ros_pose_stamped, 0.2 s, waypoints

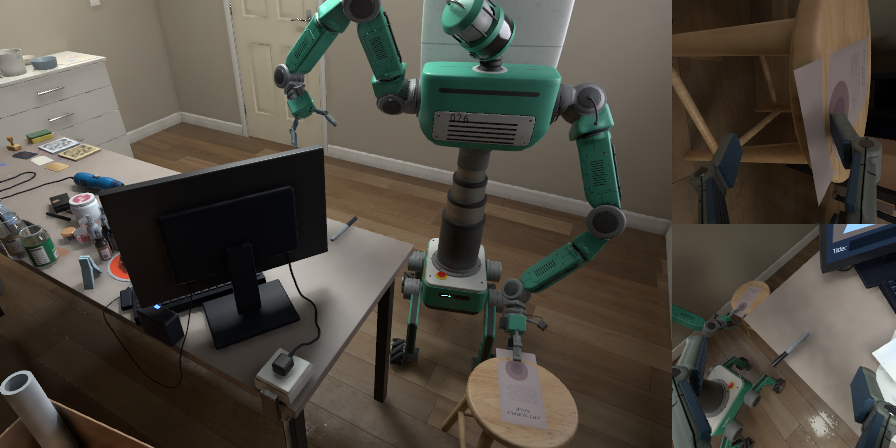R 269 -495 1023, 58 52 -62, 34 -85 -40, 116. L 482 175 420, 82 0 -57, 57 0 82, 80. Base. Camera 1464 -135 1542, -80 -20 -56, -23 97 -2
right_pose: {position: {x: 0.2686, y: -0.4954, z: 1.0230}, orientation: {x: -0.897, y: -0.088, z: -0.348, w: 0.258}}
right_gripper: {position: 0.1160}
left_pose: {position: {x: 0.4821, y: 0.1747, z: 0.4198}, orientation: {x: 0.627, y: 0.627, z: 0.326, w: 0.328}}
left_gripper: {position: 0.0803}
base: {forward: 0.0000, left: 0.0000, turn_left: 0.000}

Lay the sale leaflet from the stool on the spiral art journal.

right_pose: {position: {x: 0.2688, y: -0.4952, z: 1.0232}, orientation: {x: -0.897, y: -0.088, z: -0.348, w: 0.257}}
left_pose: {position: {x: 0.4874, y: 0.1747, z: 0.4429}, orientation: {x: 0.629, y: 0.629, z: 0.323, w: 0.325}}
left_gripper: {position: 0.0499}
